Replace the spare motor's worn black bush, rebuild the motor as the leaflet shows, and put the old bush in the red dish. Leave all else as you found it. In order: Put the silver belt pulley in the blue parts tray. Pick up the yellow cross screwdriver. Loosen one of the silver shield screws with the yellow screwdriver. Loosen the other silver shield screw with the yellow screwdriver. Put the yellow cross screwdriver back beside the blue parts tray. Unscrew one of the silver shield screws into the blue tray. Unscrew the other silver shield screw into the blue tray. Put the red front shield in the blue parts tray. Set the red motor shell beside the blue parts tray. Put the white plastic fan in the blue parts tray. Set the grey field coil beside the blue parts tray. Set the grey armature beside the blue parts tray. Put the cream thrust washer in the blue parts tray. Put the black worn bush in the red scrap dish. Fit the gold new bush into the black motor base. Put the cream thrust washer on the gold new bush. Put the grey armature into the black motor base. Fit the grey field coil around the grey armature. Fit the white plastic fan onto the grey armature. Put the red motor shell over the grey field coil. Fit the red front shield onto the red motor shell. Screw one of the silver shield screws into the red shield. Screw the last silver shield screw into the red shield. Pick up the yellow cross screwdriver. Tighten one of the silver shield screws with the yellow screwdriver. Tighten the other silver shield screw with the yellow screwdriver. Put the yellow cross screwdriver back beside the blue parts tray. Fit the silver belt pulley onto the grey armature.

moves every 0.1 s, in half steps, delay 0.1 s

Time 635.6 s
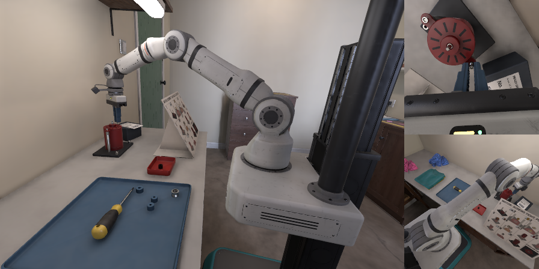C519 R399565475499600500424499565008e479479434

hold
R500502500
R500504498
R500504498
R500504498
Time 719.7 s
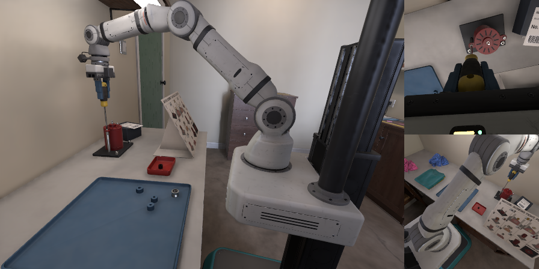C519 R398533449500600500529500596031e485463419

R498510500500558498500
R498510500500558498500
R498510500500558498500
R500510500500558500500
R500508500500558500500
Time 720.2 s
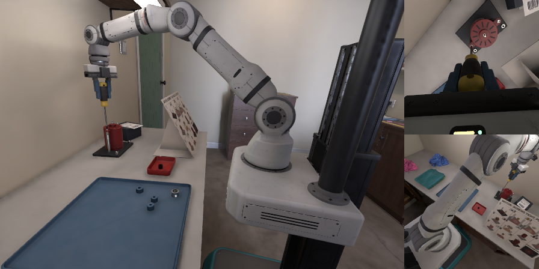C519 R398533448501600500572499570031e484463419

R500510502498558500500
R500510500500558500500
R500510500500558500500
R498510500500558498500
R498510502498558498500
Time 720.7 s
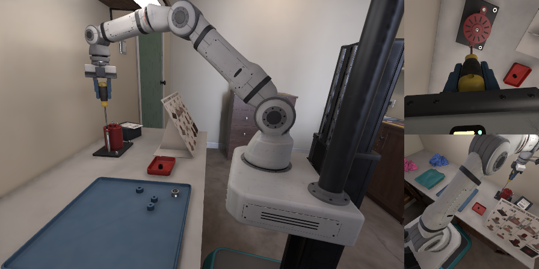C519 R398533448501600499596500527031e485463419

R500510500500558500500
R500510500500556500500
R500510500500556500500
R498510500500558498500
R500510500500558500500
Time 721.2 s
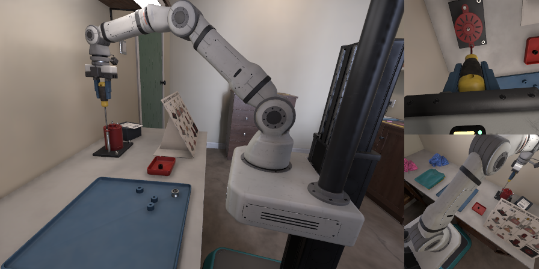C519 R397533448500600499597500478031e485463419

R500510500500558500500
R500510500500558500500
R498510500500558498500
R498510500500558498500
R500510500500558500500
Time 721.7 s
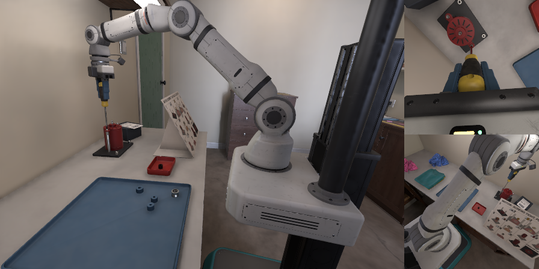C519 R397533448500600499575499433031e485463419

R500510500500558500500
R500510500500558500500
R500504502498544500500
R500500502498518500500
R500498500500500500500
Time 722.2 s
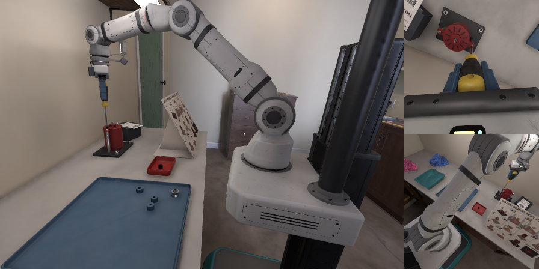C519 R397533449499600498544499410031e485462419

R500498500500492500500
R500496500500492500500
hold
R500494500
R502494500
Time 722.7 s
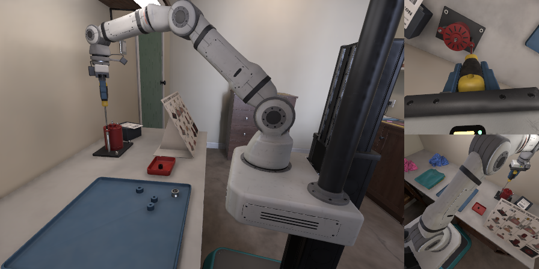C519 R397533448499600498548499412031e485462419

hold
hold
R500498500
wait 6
R500498500500494500500
R500498500500464500500
